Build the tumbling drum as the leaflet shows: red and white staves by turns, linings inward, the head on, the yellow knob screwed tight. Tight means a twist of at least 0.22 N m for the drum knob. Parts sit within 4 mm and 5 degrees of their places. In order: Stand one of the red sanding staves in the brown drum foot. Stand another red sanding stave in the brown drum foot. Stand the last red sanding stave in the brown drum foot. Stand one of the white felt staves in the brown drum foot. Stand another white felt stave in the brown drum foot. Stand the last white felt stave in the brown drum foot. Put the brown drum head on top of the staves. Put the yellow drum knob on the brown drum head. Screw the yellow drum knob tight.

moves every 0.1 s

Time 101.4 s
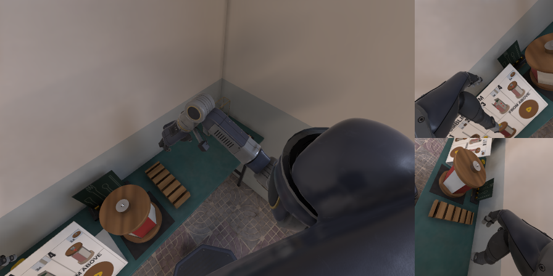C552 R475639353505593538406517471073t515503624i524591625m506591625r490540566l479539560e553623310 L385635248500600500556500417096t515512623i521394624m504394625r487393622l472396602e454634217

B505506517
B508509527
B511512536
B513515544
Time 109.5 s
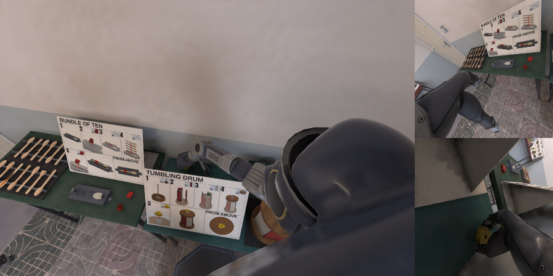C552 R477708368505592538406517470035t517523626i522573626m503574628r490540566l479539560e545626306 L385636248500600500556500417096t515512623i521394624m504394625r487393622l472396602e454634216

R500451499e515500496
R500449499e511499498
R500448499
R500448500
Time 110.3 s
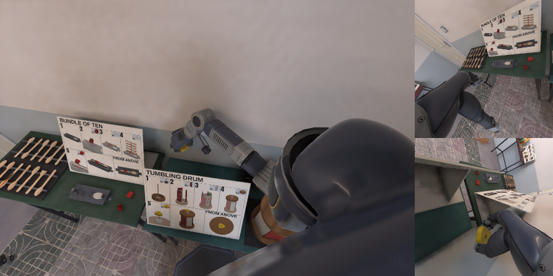C552 R477663368505592538406517471035t517523626i522573626m503574628r490540566l479539560e553624308 L385636248500600500556500417096t515512623i521394624m504394625r487393622l472396602e454634216

R500448499e504487522
R500450496e503486522
R498460484e501492512
R495471472
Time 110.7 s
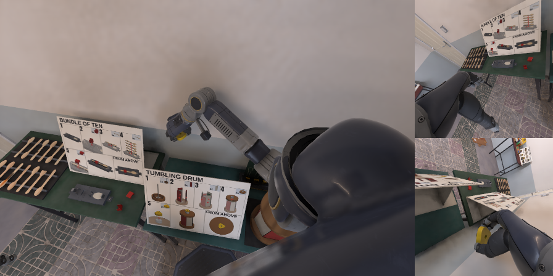C552 R477642365505592538406517470035t517523626i522573626m503574628r490540566l479539560e554619315 L385635248500600500556500417096t515512623i521394624m504394625r487393622l472396602e454634216

R495485471
R496495477
R498499488
hold
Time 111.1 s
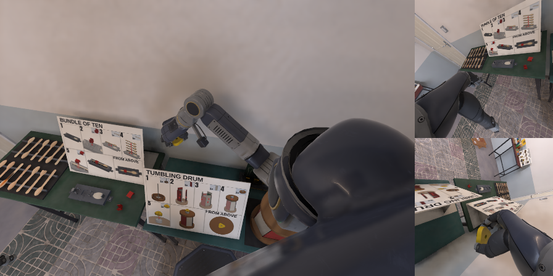C552 R475638356505592538406517471035t517523626i522573626m503574628r490540566l479539560e553621313 L385635248500600500556500417096t515512623i521394624m504394625r487393622l472396602e454634217

hold
hold
hold
B498498497
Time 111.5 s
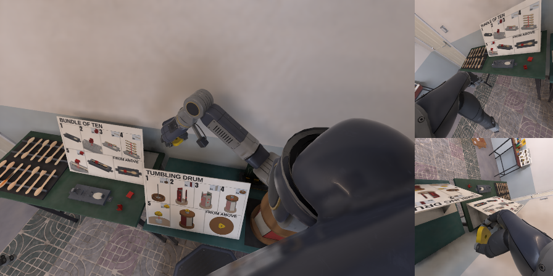C552 R475638356505592538406517470035t517523626i522573626m503574628r490540566l479539560e553621313 L385635248500600500556500417096t515512623i521394624m504394625r487393622l472396602e454634216

B493494488
B486488475
B479482462
B472477450
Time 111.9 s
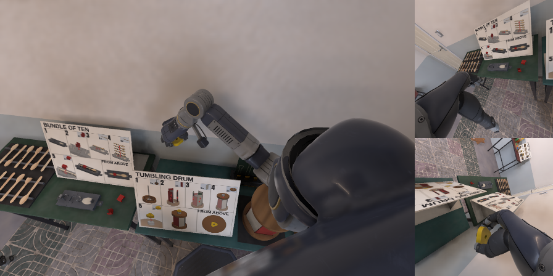C552 R476638355506592538406518471035t517523626i522573626m503574628r490540566l479539560e556621313 L386636248501600500556500417096t515512623i521394624m504394625r487393622l472396602e457634216

R506499499 B467473441
B463470434
B460468430
B458467428
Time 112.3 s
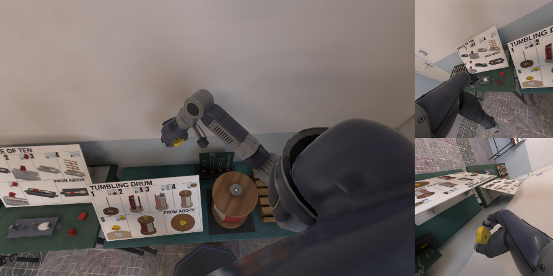C552 R475638355505592538406517470035t517523626i522573626m503574628r490540566l479539560e553621312 L385635247500600500556500417096t515512623i521394624m504394625r487393622l472396602e454634216

B459467428
B461469430
B463471435
B468474444
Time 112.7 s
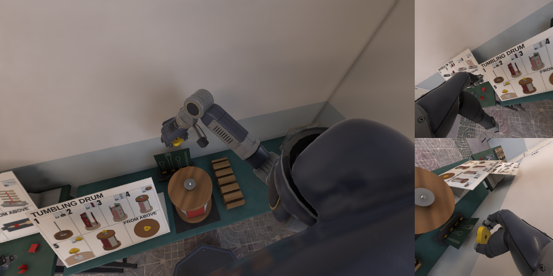C552 R474638356505593538406517470035t517523626i522573626m503574628r490540566l479539560e552621312 L385635248500600500556500417096t515512623i521394624m504394625r487393622l472396602e453634216

B474479454
B480484465
B488489477
B495495490
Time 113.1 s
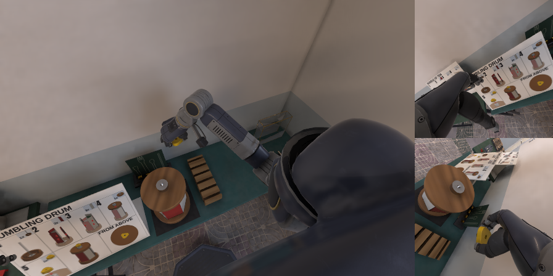C552 R474638356505592538406517470035t517523626i522573626m503574628r490540566l479539560e551621314 L384635248500600500556500417096t515512623i521394624m504394625r487393622l472396602e452634217

hold
hold
hold
hold
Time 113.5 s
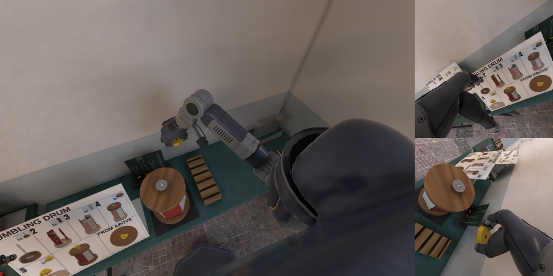C552 R475638356505592538406517470035t517523626i522573626m503574628r490540566l479539560e554621313 L385636248501600500556500417096t515512623i521394624m504394625r487393622l472396602e455634216

hold
hold
hold
hold
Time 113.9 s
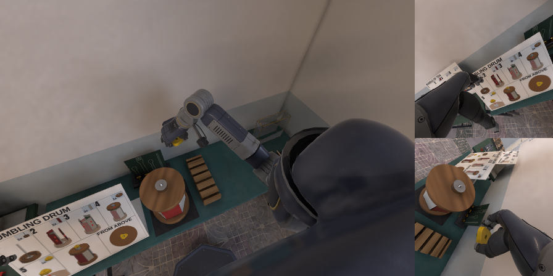C552 R475638356505592538406517470035t517523626i522573626m503574628r490540566l479539560e553621313 L385635248500600500556500417096t515512623i521394624m504394625r487393622l472396602e454634217

hold
R498499492 L505502503503504500500
R496499484501499501500 L512504507507508500500
R492499472501498501500 L517506511510512499500
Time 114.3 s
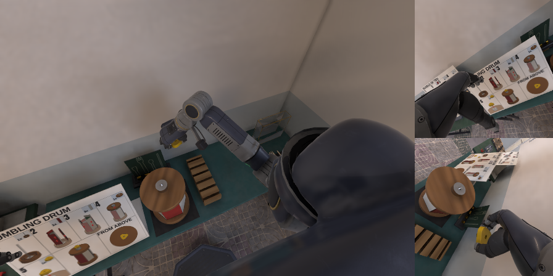C552 R474638352504592538406517470035t517523626i522573626m503574628r490540566l479539560e553622311 L388637250501600505551504414096t515512623i521394624m504394625r487393622l472396602e457634214

R489499461502498501500 L520508515512516499500
R486500454502497501500 L524511518514519499500
R484500452502497502500 L526513521516521498500
R484500452502497502500 L527513522517522498500
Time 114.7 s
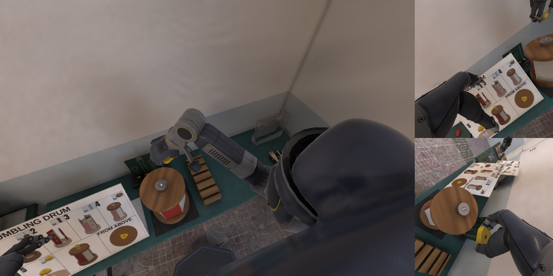C552 R467638334501591541407516467035t517523626i522573626m503574628r490540566l479539560e550627303 L398641259507597525526522406096t515512623i521394624m504394625r487393622l472396602e464633209

R485502455501497501500 L527513523517523498500
R488509464501497501500 L527514523517523498500
R492516475e500508475 L527514523517522498500
R497518487e502506476 L528513524517522498500
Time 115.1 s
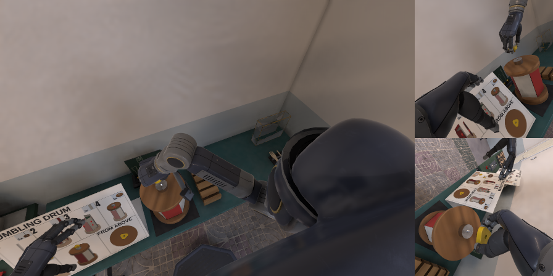C552 R461642318498590543408515463035t517523626i522573626m503574628r490540566l479539560e548630294 L411647271522587544494546411096t515512623i521394624m504394625r487393622l472396602e466632207

R500515496e502505480 L528513524517522499500
R501508499e501503489 L527513524517522499500
Re501501497 L527514524517522498500
R501500500 L528516526517522498500
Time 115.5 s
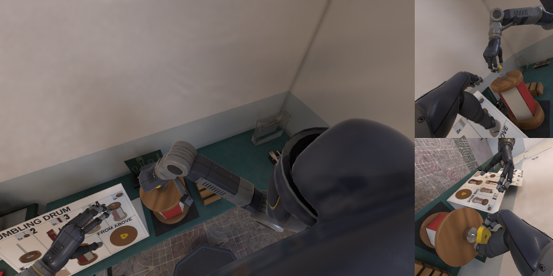C552 R461646317498591542408515463035t517523626i522573626m503574628r490540566l479539560e548632288 L423653282542573554468568434096t515512623i521394624m504394625r487393622l472396602e460633210

L529518528516521499500
L529522527512515499500
L527524525507509499500
L520519517503504500500
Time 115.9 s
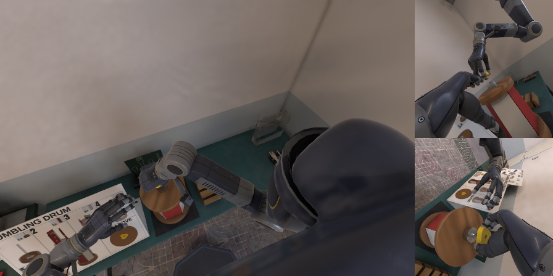C552 R461646317498591542408515463035t517523626i522573626m503574628r490540566l479539560e548632288 L437662294557561555456579457096t515512623i521394624m504394625r487393622l472396602e453634216

L512512509
L506506504
hold
hold
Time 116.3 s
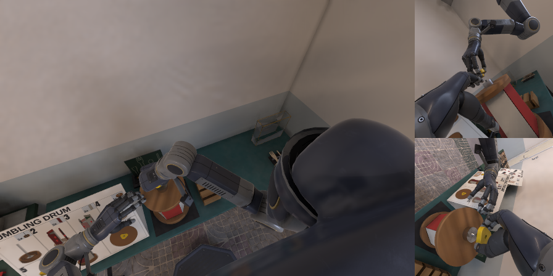C552 R461646317498591542408515463035t517523626i522573626m503574628r490540566l479539560e548632288 L440666297557561555456579458096t515512623i521394624m504394625r487393622l472396602e453634216

hold
hold
hold
L500499498
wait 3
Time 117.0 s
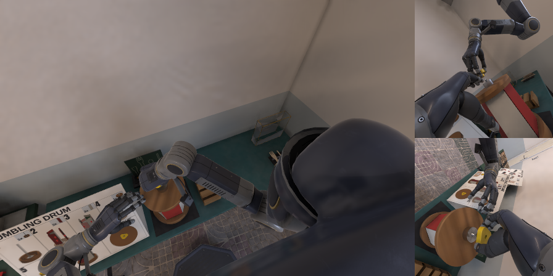C552 R461646317498591542408515463035t517523626i522573626m503574628r490540566l479539560e548632288 L439666297557561555456579457096t515512623i521394624m504394625r487393622l472396602e453634216

Re503499507
Re509495519
Re513490529
Re514487534
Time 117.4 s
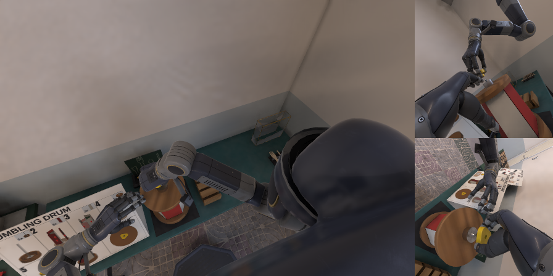C552 R461646317498590543408515463035t517523626i522573626m503574628r490540566l479539560e552629295 L439666297557561555456579457096t515512623i521394624m504394625r487393622l472396602e453634216

Re513484536
Re511482536
Re510479535
R500499499e508477535
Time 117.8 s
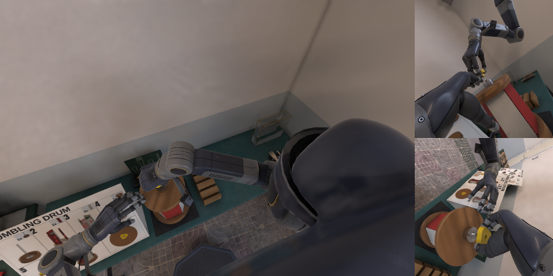C552 R461646317498591542408515463035t517523626i522573626m503574628r490540566l479539560e557621311 L439665297557561555456579457096t515512623i521394624m504394625r487393622l472396602e453634216

Re506474534
Re504473533
Re502475527
hold
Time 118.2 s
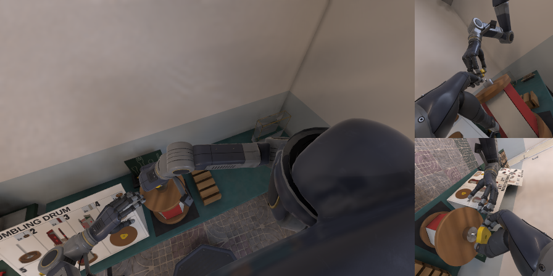C552 R461646317498591542408515463035t517523626i522573626m503574628r490540566l479539560e558610325 L439665297557561555456579457096t515512623i521394624m504394625r487393622l472396602e453634216

hold
hold
hold
hold
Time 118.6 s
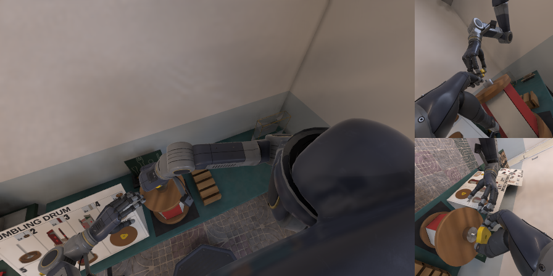C552 R461646317498591542408515463035t517523626i522573626m503574628r490540566l479539560e558609325 L439666297557561555456579457096t515512623i521394624m504394625r487393622l472396602e453634216

R501501499501500501500
R502503499502500501500
R503504498502500501500
R503504497503500502500
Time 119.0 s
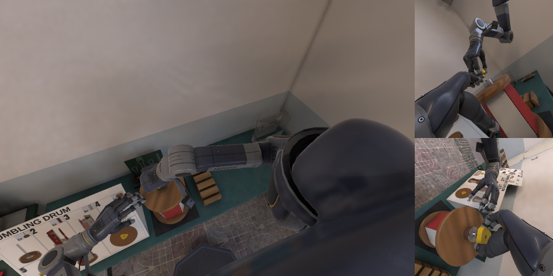C552 R461648317497590544408515464035t517523626i522572626m503574628r490540566l479539560e560610324 L439666297557561555456579457096t515512623i521394624m504394625r487393622l472396602e453634216

R502505497
R501505498
R500505499
R500505499
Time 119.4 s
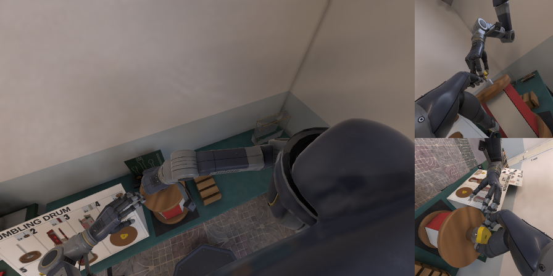C552 R462650317495589546408514464034t517523626i522572626m503574628r490540566l479539560e561611322 L439666297557561555456579457096t515512623i521394624m504394625r487393622l472396602e453634216

R500499499
hold
R500500500
hold
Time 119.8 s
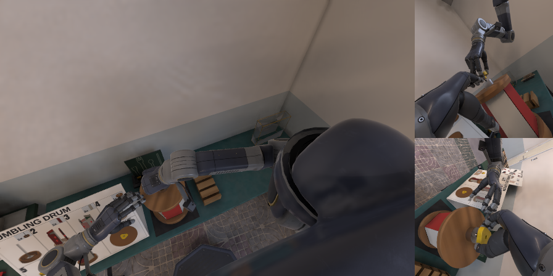C552 R462650317496589546408514464034t516523626i522572626m503574628r490540566l479539560e561611322 L439666297557561555456579457096t515512623i521394624m504394625r487393622l472396602e453634216

hold
hold
R501496499
R501492499t496499499i500495499
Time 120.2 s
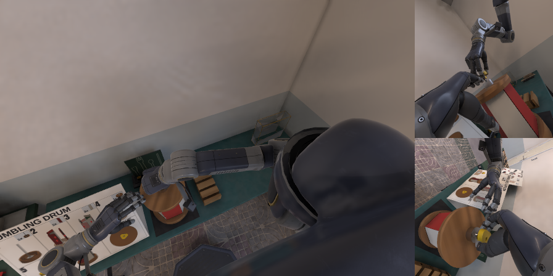C552 R462649317496589546408514464027t517528625i522569626m503572627r490540566l479539560e561611323 L439666297557561555456579457096t515512623i521394624m504394625r487393622l472396602e453634216

R500494499i500492499
Rt495499498i500491498
Rt497506498
Rt499513497i499497499
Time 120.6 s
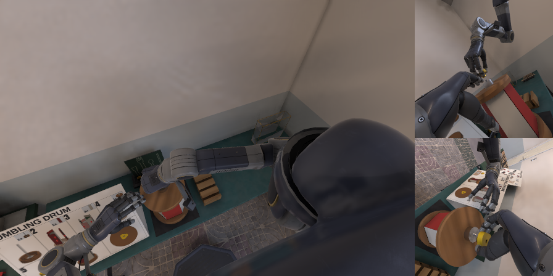C552 R462648317496589546408514464029t513520624i522561624m503567626r490540566l479539560e561611323 L439666297557561555456579457096t515512623i521394624m504394625r487393622l472396602e453634216

Rt500517497i499500500
hold
hold
hold
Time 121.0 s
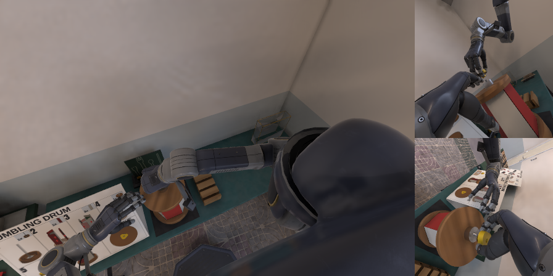C552 R462648317496589546408514464028t513523624i521564625m503569627r490540566l479539560e561611323 L439666297557561555456579457096t515512623i521394624m504394625r487393622l472396602e453634216

hold
hold
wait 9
R500501498502500502500
R499502497504500504500
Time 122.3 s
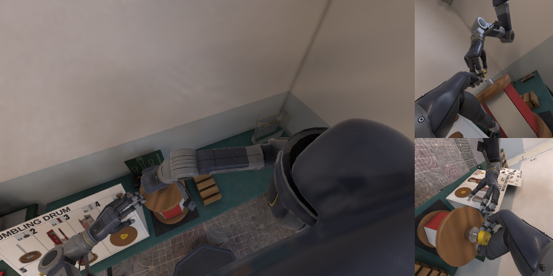C552 R462648317495588547408513464028t513523624i521564625m503569627r490540566l479539560e561611322 L439666297557561555456579457096t515512623i521394624m504394625r487393622l472396602e453634216

R499502497505500505500
R499503497505500505500
R498503497504499504500
R498502497504499504500
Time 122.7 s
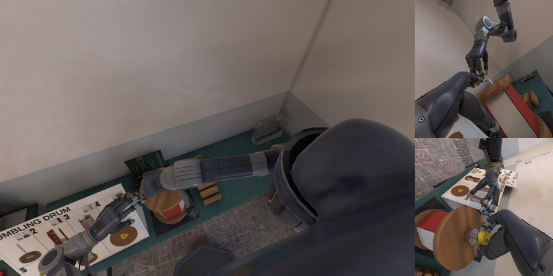C552 R460649316488584553407509464028t513523624i521564625m503569627r490540566l479539560e564613319 L439666297557561555456579457096t515512623i521394624m504394625r487393622l472396602e453634216

hold
R500500498501500501500
hold
hold
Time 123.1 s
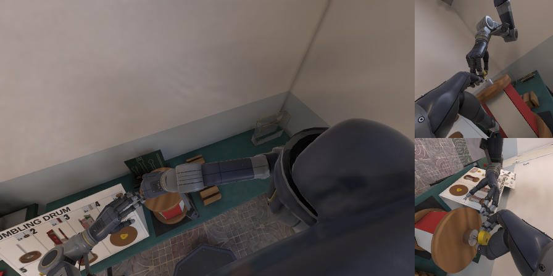C552 R460650316486583555407508464028t513523624i521564625m503569627r490540566l479539560e565614318 L439666297557561555456579457096t515512623i521394624m504394625r487393622l472396602e453634216

hold
R501500499
R501501500
R501503500
R501504499
R500505499
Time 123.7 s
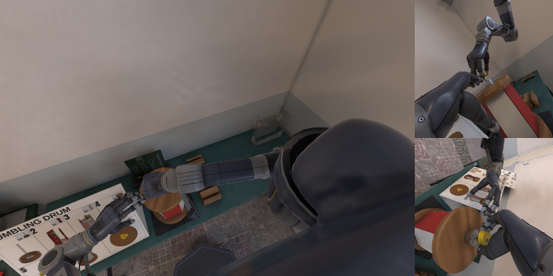C552 R460651316486583555407508464028t513524624i521564625m503569627r490540566l479539560e565614318 L439666297557561555456579457096t515512623i521394624m504394625r487393622l472396602e453634216

R500506499
R501499499
hold
hold
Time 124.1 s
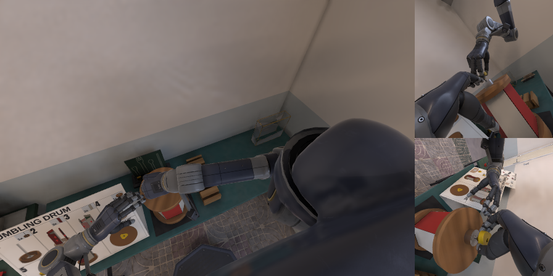C552 R460651316486583555407508464027t512524624i521563625m503570627r490540566l479539560e565614318 L439666297557561555456579457096t515512623i521394624m504394625r487393622l472396602e453634216

hold
hold
Ri500499500
hold
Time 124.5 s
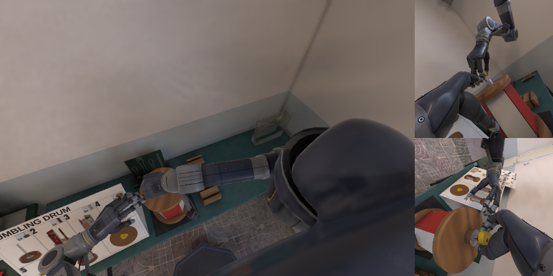C552 R460651316486583555407508464027t512524624i521563625m503570627r490540566l479539560e565614318 L439666297557561555456579457096t515512623i521394624m504394625r487393622l472396602e453634216

R500498500
R501497499
R502498498
R503499497
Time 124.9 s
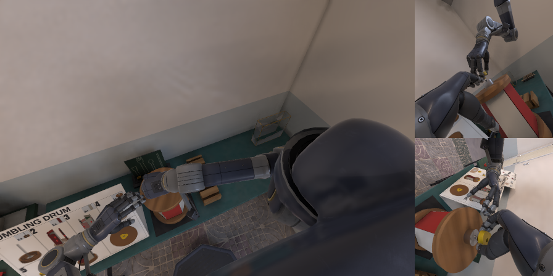C552 R460650316486583555407508464027t513524624i521564625m503570627r490540566l479539560e565613318 L439666297557561555456579457096t515512623i521394624m504394625r487393622l472396602e453634216

hold
hold
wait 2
R500500499
R500501498
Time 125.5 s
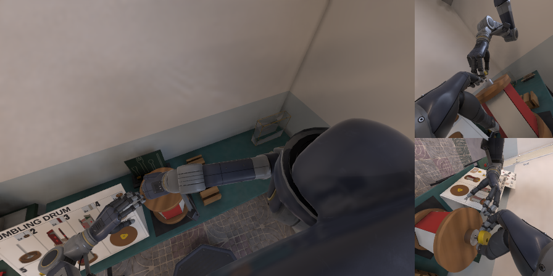C552 R461650315486583555407508464027t513524624i521564625m503570627r490540566l479539560e565613318 L439666297557561555456579457096t515512623i521394624m504394625r487393622l472396602e453634216

R501503498
R501504499
R501506499
R501499499
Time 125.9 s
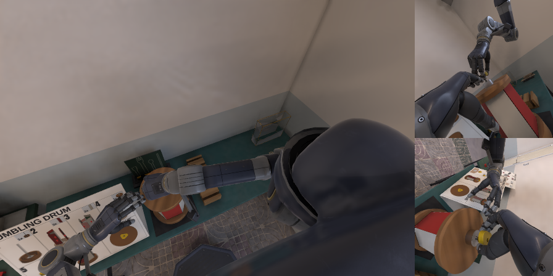C552 R461651315486582555407508464027t511524624i521564625m503570627r490540566l479539560e566614317 L439666297557561555456579457096t515512623i521394624m504394625r487393622l472396602e453634216

hold
hold
R500500500
hold
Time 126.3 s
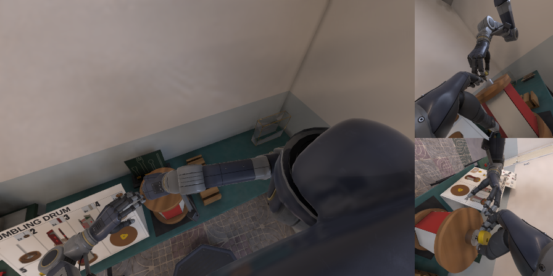C552 R461651315486583555407508464027t512524624i521564625m503570627r490540566l479539560e566613317 L439666297557561555456579457096t515512623i521394624m504394625r487393622l472396602e453634216

hold
hold
R500500498
R500501498
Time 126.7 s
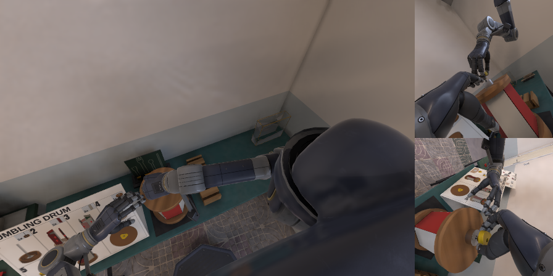C552 R461651315486583555407508464027t512524624i521564625m503570627r490540566l479539560e565613317 L439666297557561555456579457096t515512623i521394624m504394625r487393622l472396602e453634216

hold
R500502499
hold
R500502499
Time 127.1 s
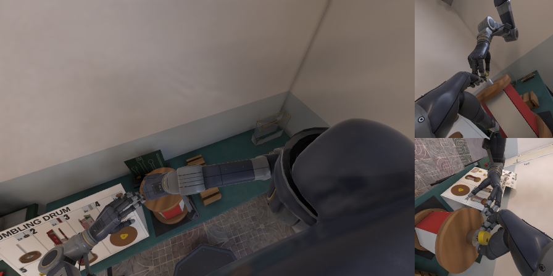C552 R461652315486583555407508464027t512524624i521564625m503570627r490540566l479539560e565614317 L439666297557561555456579457096t515512623i521394624m504394625r487393622l472396602e453634216

hold
R500501498
hold
R500501498
hold
R500501498
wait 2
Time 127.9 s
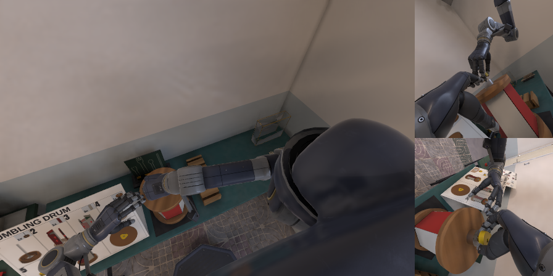C552 R461652315486583555407508464027t512524624i521563625m503570627r490540566l479539560e565614317 L439666297557561555456579457096t515512623i521394624m504394625r487393622l472396602e453634216

R500501498500500500500t501508499i500499500m501494498 L500499499497499503500
Rt500501500i500499500m500499500 L501499500493499507500
Rt500499500i500501500m500501500 L503499501487498512500
R500501499499500499500t500498500i500503500m500503500 L504499501482497516500
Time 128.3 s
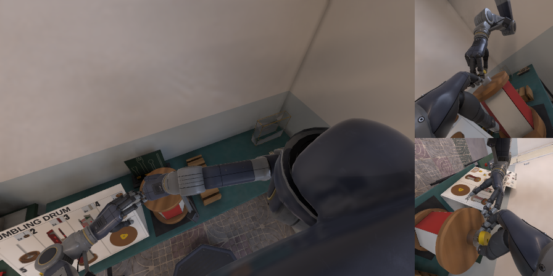C552 R461653315486583555407508464029t511522624i521563625m503570627r490540566l479539560e566614317 L440666297549573548449568448096t515512623i521394624m504394625r487393622l472396602e455634213

R500500501495496496500t501497500i500505500m500504500 L504499502480497518500
R500499504490492492500t501495499i500510500m500506499 L504499503479496519500
R499498506487490491500t502487500i501517500m501512499 L505500504478496520500
R498497505486489491500t502483500i501521500m502516499 L504500504479496519500
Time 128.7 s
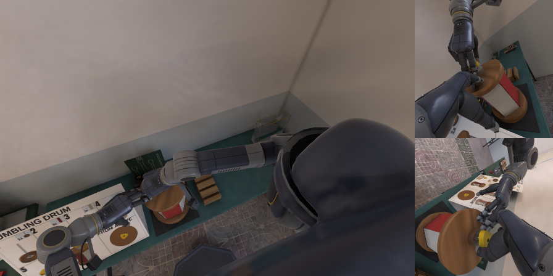C552 R460653316490590542412512454043t512516624i521574625m503576626r490540566l479539560e562606327 L440666298522595523437531429096t515512623i521393624m504390624r487393622l472396602e456633210

R498497504485489492500t502485500i502515500 L503505502483497515500
R497498502484489493500t502494500m502517499 L505511503488498510500m498507502
R496499501485488493500m502520499 L504516502499501499500i499503501m497509503
R495499501485487494500m503523499 L502519500509504488500m497510503
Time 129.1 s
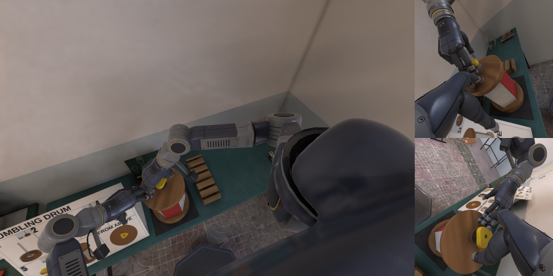C552 R460652319495598521422509438064t515504624i523588625m504578625r490540566l479539560e557597337 L440665299513597518438522425096t515512623i521393624m505389624r487393622l472396602e455634211

R495499502484487495500m504523499 L501518499514506484500m497509503
R496499503486487495500i500501500m503518499 L501514499516505483500m498509503
R499499500492483497500m502512499 L500510498518505483500i500502501m499508502
R501499498497477499500m500502500 L499508497519504483500m500507501
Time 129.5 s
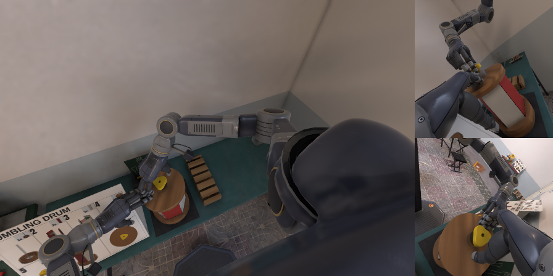C552 R459651318499600501438500421075t515504624i523589625m508601624r490540566l479539560e550596337 L442669299542581541444558441096t515512623i521395624m503395626r487393622l472396602e456634211

R501499498500470499500m498491501 L499507496517503485500i501500500
R501500498501465499500m498489501 L499505497513502489500i500499500
R501501499500463499500m498491501e461487506 L499505499508501493500m501497499
R500500500500464500500 L500505500m501495499
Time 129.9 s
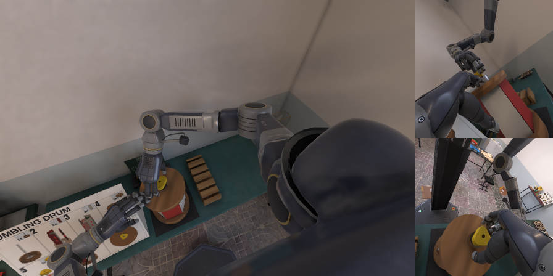C552 R460651319500600500485500401071t515504624i523589625m506591625r490540566l479539560e535592340 L442671299556562554455578457096t515512623i521395624m503399626r487393622l472396602e452634217

R500499499500470500500m500498500 L500505499501500499500m501495499
R501499498500477500500 L501505498
R502500499500488500500 L501505499m500499500
L501505499
